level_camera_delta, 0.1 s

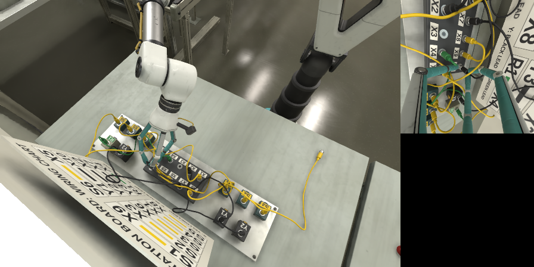R -171 599 206, -38 78 -49, -65 -61 -46, 21, tips 0 -31 199, 8 4 200, -8 7 200. Base. Camera 688, -2 89 46, 100 2 0

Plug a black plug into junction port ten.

R499502500500500500485t500498500i490499497m510498497 B500500500
